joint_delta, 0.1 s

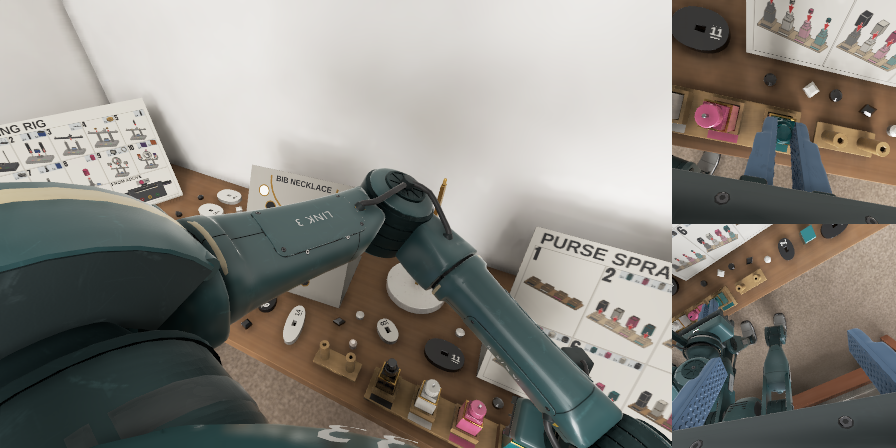R joints -21 137 35 115 -49 77 -137, 373 -242 413, 0 0 -100, 0 -100 0, 110. L joints 75 -1 -108 98 -129 88 -58, 385 -55 110, 41 12 -91, 26 -96 0, 14. Torso joints 449. Base. Head 42 42. Camera 91 56 623, 55 50 -67, 67 -74 0

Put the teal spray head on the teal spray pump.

L499498499499499500501516 B500500500 E500500
